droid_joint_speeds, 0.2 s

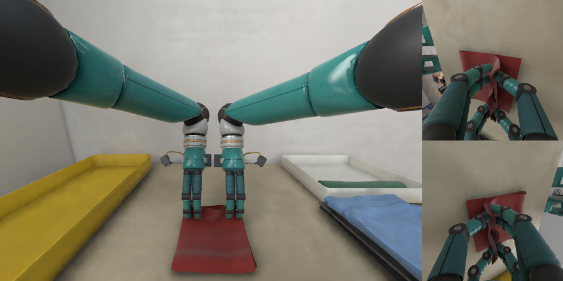R joints 90 16 -82 34 105 -96 -145, 504 -53 39, -43 0 -90, -90 -1 43, 0, tips 0 -9 146, 12 4 148, -12 8 148. L joints 94 14 -92 32 116 -93 -147, 503 42 41, -43 0 -90, 90 -1 -43, 0, tips 0 9 147, 12 -8 148, -12 -9 149. Torso joints 468. Base. Head 0 14. Camera 201 0 288, 97 0 -25, 0 -100 0

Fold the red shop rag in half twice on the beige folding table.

[0.00, -0.03, 0.00, -0.07, 0.01, -0.02, -0.04, 1.00, 0.000, 0.000, 0.000, 0.000, 0.000, 0.000, 0.000, 0.000, 0.000, -0.02, -0.08, 0.00, -0.18, 0.00, -0.04, -0.08, 1.00, 0.000, 0.000, 0.000, 0.000, 0.000, 0.000, 0.000, 0.000, 0.000, 0.000, 0.000, 0.000, 0.00, 0.00, 0.00]
